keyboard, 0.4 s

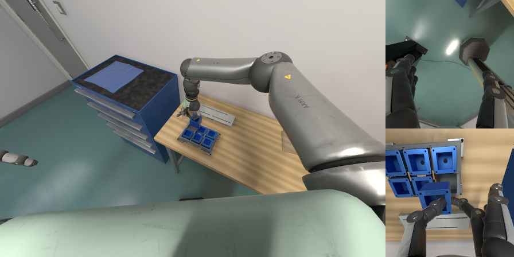R -4 594 486, 0 100 -1, -90 0 44, 3, tips 0 -13 144, 23 84 143, 0 7 146, -23 78 145. L -485 312 106, 0 100 0, 100 0 7, 126, tips 0 76 145, 23 -74 147, 0 -74 147, -23 -74 147. Base. Camera 719, 0 83 56, 100 0 0

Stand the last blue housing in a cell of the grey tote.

R> a17 f26 w2 e1 x3 L> d1
